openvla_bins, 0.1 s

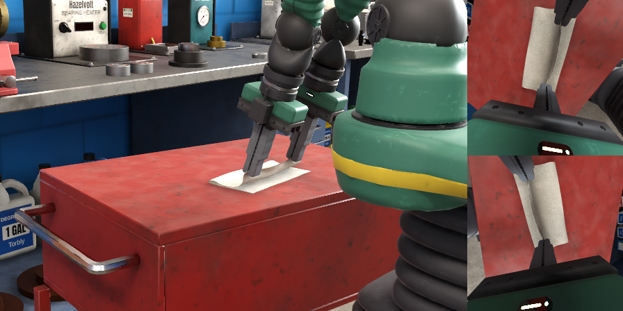R 120 -4 1349, -27 87 40, -76 -45 47, 2. L 34 22 1234, -27 87 40, 75 46 -48, 2. Base. Camera 1181, 3 -97 -24

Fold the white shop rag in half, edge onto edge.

128 128 128 128 128 128 6 128 128 128 128 128 128 5 128 128 128
